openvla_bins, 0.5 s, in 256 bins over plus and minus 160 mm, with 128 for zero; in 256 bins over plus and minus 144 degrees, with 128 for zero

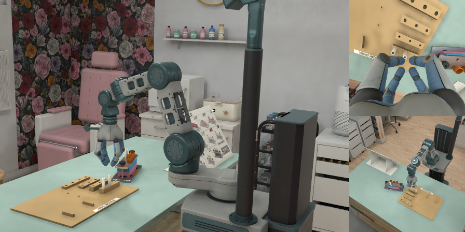R -262 185 1791, -2 98 20, 77 -11 63, 22, tips 0 -21 157, 21 0 157, 0 21 157, -21 0 157. Base. Camera 1522, 3 -98 -20

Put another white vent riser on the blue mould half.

127 133 124 128 128 128 36 128 128 128 128 128 128 128 128 128 128 128 128 128 128 128
